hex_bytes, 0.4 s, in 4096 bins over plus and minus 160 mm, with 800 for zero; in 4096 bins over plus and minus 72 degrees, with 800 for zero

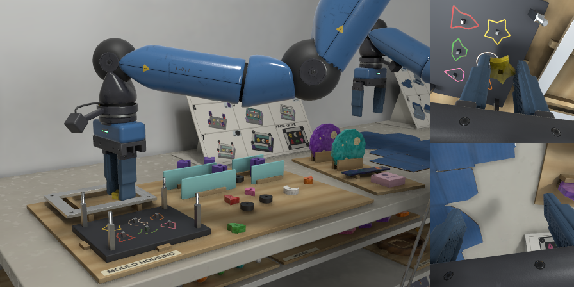R 444 204 1402, 0 100 0, -77 0 -63, 94. L -165 262 822, 0 100 0, -67 0 74, 30. Base. Camera 345, 0 21 98, 100 -1 0

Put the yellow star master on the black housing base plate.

80080080080080080000091A79F94A8057FA89AFFF800800800
